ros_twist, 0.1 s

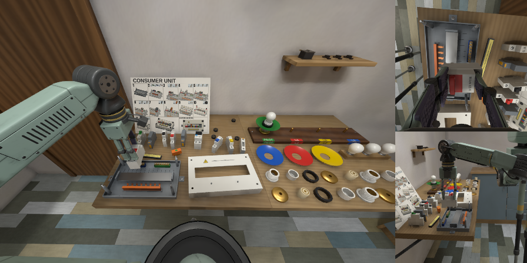R 548 234 151, 1 0 -100, 100 6 1, 44. Base. Head 0 42. Camera 240 0 517, 74 0 -67, 0 -100 0

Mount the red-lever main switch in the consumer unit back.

twist: {linear: {x: -0.075, y: 0.172, z: -0.063}, angular: {x: -0.01, y: 0.00, z: -0.14}}
gripper: {position: 0.035}
cmd_vel: {linear: {x: 0.000, y: 0.000}, angular: {z: 0.00}}
head: {pan: 0.00, tilt: 0.00}
